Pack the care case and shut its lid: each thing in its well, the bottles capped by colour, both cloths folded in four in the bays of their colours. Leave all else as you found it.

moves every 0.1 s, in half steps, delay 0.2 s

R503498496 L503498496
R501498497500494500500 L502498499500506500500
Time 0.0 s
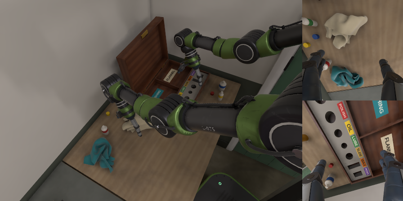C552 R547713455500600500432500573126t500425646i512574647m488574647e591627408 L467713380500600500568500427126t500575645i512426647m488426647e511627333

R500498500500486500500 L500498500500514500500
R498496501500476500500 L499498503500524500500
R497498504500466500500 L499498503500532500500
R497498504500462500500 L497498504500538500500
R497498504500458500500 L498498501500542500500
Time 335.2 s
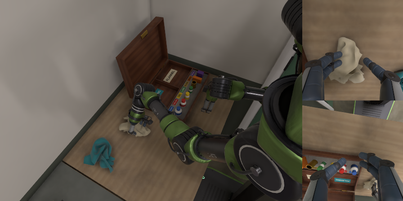C552 R560706400489599506472503404030t500476646i512523647m488523647e646666379 L476733385500600499441499419050t500534646i512467646m488467646e528661325

L501504497
L501508497
L501510497
L502510499
L502510499
L502512499
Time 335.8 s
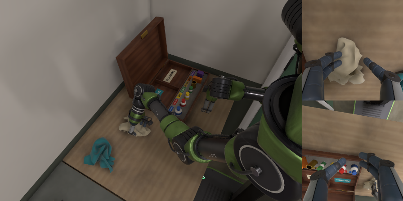C552 R560706400489599506472503404030t500476646i512523647m488523647e646666379 L476734385500600499441499419051t500535646i512467646m488467646e528661326

L501512497
L501512497
L501512497
L501512497
L501510497
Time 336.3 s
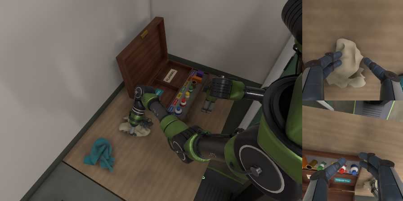C552 R560706400489599506472503404030t500476646i512523647m488523647e646666379 L476737385500600499441499419051t500535646i512467646m488467646e528660326

L501510497
L501512497
L499512498
L499512498m500499501
L501498497
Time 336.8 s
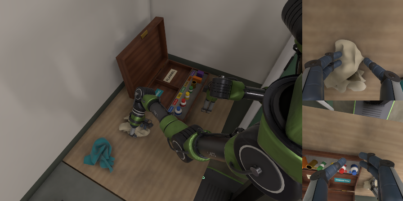C552 R560706400489599506472503404030t500476646i512523647m488523647e646666379 L476739385500600499441499419051t500535646i512467646m488467646e527660327

Li500499501
hold
hold
hold
hold
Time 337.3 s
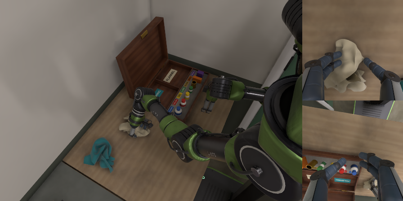C552 R560706400489599506472503404030t500476646i512523647m488523647e646666379 L476740385500600500441500419051t500535646i512466647m488466647e527660327

hold
L502502499
hold
L501504497
hold
Lm500498501
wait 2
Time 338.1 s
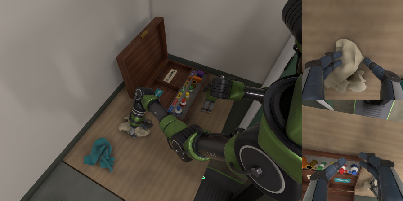C552 R560706400489599506472503404030t500476646i512523647m488523647e646666379 L476740385500600500441500419051t500535646i512466647m488467647e527660327

Lt500495500i500505500m500505500
hold
Lt500495500i500505500m500505500
Lt500495500i500505500m500505500
Lt500495500i500505500m500505500
L503504496t500495500i500505500m500505500
Lt500495500i500505500m500505500
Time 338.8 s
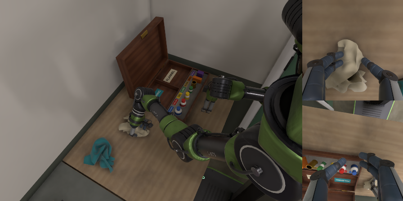C552 R560706400489599506472503404030t500476646i512523647m488523647e646666379 L476740385500600500441500419041t500529646i512471647m488471647e527660327

Lt500495500i500505500m500505500
Lt500495500i500505500m500505500
Lt500495500i500505500m500504500
L500504496500500500500t500495500i500505500m500504500
Lt500495500i500505500m500504500
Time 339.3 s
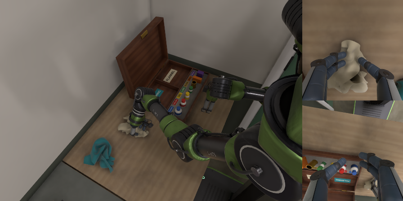C552 R560706400489599506472503404030t500476646i512523647m488523647e646666379 L476740386500600500441500419028t500522646i512477647m488476646e527660327

Lt500495500i500505500m500504501
Lt500495500i500504500
Lt500494500i500504501m500504501
L503506496t500494500i500504500m500505500
Lt500494500i500505500m500505500
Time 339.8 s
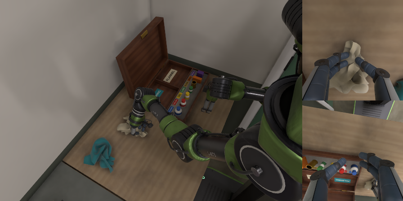C552 R560706400489599506472503404030t500476646i512523647m488523647e646666379 L476740386500600500441500419013t500514646i512484646m488482646e527660327

Lt500494500i500506500m500505500
Lt500493499m500505500
L502506495t500498499i500506500m500499500
Li500507499m500500499
Lt500496498i500503499m500502499
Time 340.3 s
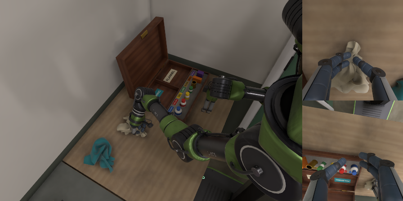C552 R560706400489599506472503404030t500476646i512523647m488523647e646666379 L476740386500600500441500419005t500509647i512488647m488485647e527660327

Lt500492497i500504498m500504499
Lt500489496i500506497m500506499
Lt500489495i500507497m500507498
hold
hold
Lt500490496
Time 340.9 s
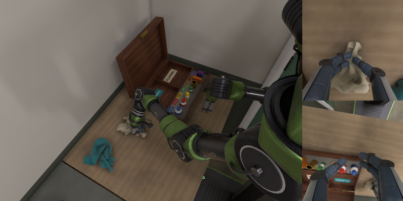C552 R560706400489599506472503404030t500476646i512523647m488523647e646666379 L476740385500600500441500419002t500507646i512490647m488486646e527660327

hold
L503502496
L503496496
L501490497
L501482497
L504474494
L506464490
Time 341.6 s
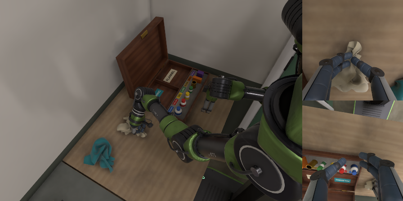C552 R560706400489599506472503404030t500476646i512523647m488523647e646666379 L476739385500600500441500419000t500504645i512491646m488488646e527660327

L507456483
L509450478
L511450472
L512454470
L513460471
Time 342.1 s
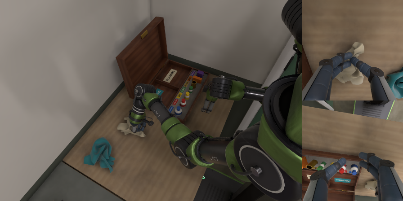C552 R560706400489599506472503404030t500476646i512523647m488523647e646666379 L477730383500600500441500419000t500503645i512491646m488490645e530663323

L510468475
L507480483
hold
hold
hold
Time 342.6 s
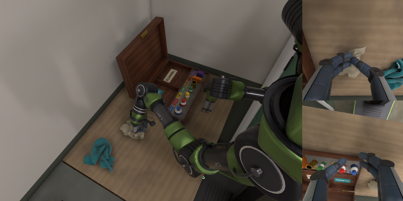C552 R560706400489599506472503404030t500476646i512523647m488523647e646666379 L479723378500600500441500419000t500503645i512491646m488490645e532666317

R495496498497496504500t500496500i500504500m500504500 L500484496501504502500
R487492500493490508500t500488500i500512500m500512500 L500468491502508504500
R479488502489484510500t500480500i500520500m500520500 L501452484502512508500
R474486502487480513500t500475500i500525500m500525500 L502442481502516508500
R470484504486476516500i500519500 L503434479503518510500
R469486504484476517500t500489499m500511499 L501432479503520510500
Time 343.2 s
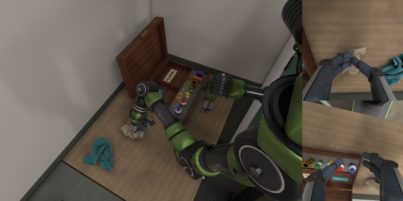C552 R558705400486599502476499403052t500465646i512534647m488534647e646665377 L479719377498600501438499421000t500503645i512491646m488490645e534667315

R469486504484476517500 L501430479503520510500
R467484505484476517500 L501432479503520510500
R469484504486476516500 L501432479503520510500
R467486505486476516500 L501434479503520510500
R469488504486476516500 L501432479503518510500
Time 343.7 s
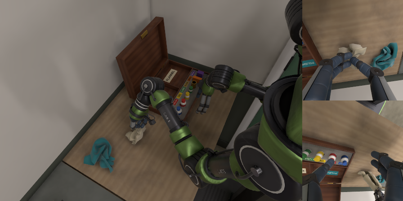C552 R551702401476596487495485401089t500446645i512552647m488552647e644666369 L479704373491600504428496431000t500503645i512491646m488490645e537669309

R468488503484478517500 L502432481503518510500
R468490503485478519500 L503430483501518511500
R467492501487480522500 L502428486501518511500
R467494501489480523500 L500428487501518511500
R468498498489482523500 L498430487501518511500
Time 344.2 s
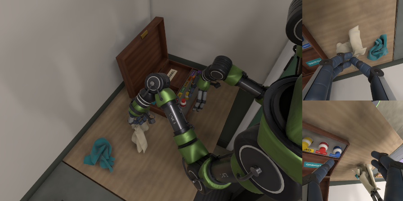C552 R544700401469591472513475404090t500446645i512552647m488553646e638667363 L479691369485599507420492441000t500503645i512491646m488490645e540671305

R468498498489482523500 L499430489501518511500
R468500498488482526500 L500430491501518511500
R468500498488482526500 L500430491499518512500
R467500496488482526500 L502430490498518510500
R467500496490482525500 L502430490501518511500
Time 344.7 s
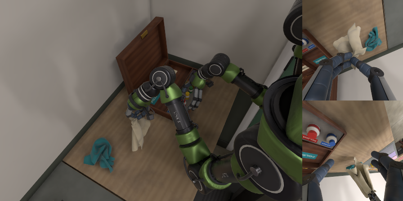C552 R535699401458580458533470411090t500446645i512552647m488553646e633668360 L478674367478597511413485454000t500503645i512491646m488490645e540671305

R467500496490482525500 L501430488501518511500
R467500496490482525500 L501430488501518511500
R467500496490482525500 L499430489499518512500
R471502496489482523500 L500436491500516509500
R474500497490484521500 L500444491500514509500
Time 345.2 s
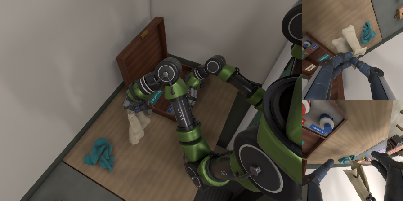C552 R528699401451568445551471419090t500446645i512552647m488553646e628670361 L478659365472595515409478466000t500503645i512491646m488490645e539670308

R480500496492488515500 L501456493501512506500
R486498498495492512500 L499466494501508506500
R492500497 L500478496
hold
hold
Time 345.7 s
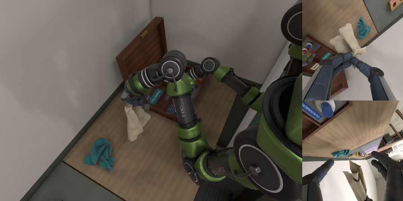C552 R522699400449557435563474427090t500446645i512552647m488553646e623671363 L478647364468593518407473476000t500503645i512491646m488490645e537669311

R502498499501500502500
hold
hold
hold
hold
